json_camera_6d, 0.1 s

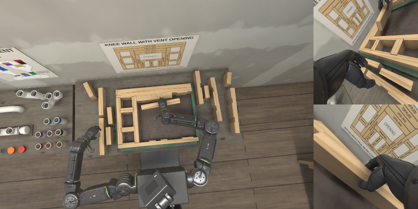R 26 -5 1307, -4 -2 100, -21 -98 -2, 32, tips 11 16 104, 18 60 105, 3 60 105, -11 60 103, -24 60 92. L -419 208 1196, 1 20 98, -40 90 -18, 48, tips 13 -9 104, 18 -70 105, 3 -69 105, -10 -70 102, -23 -72 92. Base. Camera 1460, 0 -20 -98
{"right": {"position": [0.026, -0.005, 1.307], "rotation": [-0.977, 0.211, -0.033, -0.210, -0.977, -0.023], "gripper": 0.032, "thumb": [0.011, 0.016, 0.104], "index": [0.018, 0.060, 0.105], "middle": [0.003, 0.060, 0.105], "ring": [-0.011, 0.060, 0.103], "little": [-0.024, 0.060, 0.092]}, "left": {"position": [-0.419, 0.208, 1.196], "rotation": [0.918, 0.386, -0.090, -0.396, 0.900, -0.183], "gripper": 0.048, "thumb": [0.013, -0.009, 0.104], "index": [0.018, -0.070, 0.105], "middle": [0.003, -0.069, 0.105], "ring": [-0.010, -0.070, 0.102], "little": [-0.023, -0.072, 0.092]}, "base": [0.000, 0.000, 0.000]}

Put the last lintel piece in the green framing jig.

{"right": {"position": [-0.006, -0.007, 1.308], "rotation": [-0.992, 0.126, -0.015, -0.125, -0.988, -0.086], "gripper": 0.017, "thumb": [0.012, 0.053, 0.089], "index": [0.017, 0.040, 0.099], "middle": [0.004, 0.049, 0.102], "ring": [-0.010, 0.055, 0.101], "little": [-0.023, 0.058, 0.092]}, "left": {"position": [-0.419, 0.208, 1.196], "rotation": [0.918, 0.386, -0.090, -0.396, 0.900, -0.182], "gripper": 0.048, "thumb": [0.013, -0.009, 0.104], "index": [0.017, -0.070, 0.105], "middle": [0.003, -0.070, 0.105], "ring": [-0.010, -0.071, 0.102], "little": [-0.023, -0.071, 0.092]}, "base": [0.000, 0.000, 0.000]}
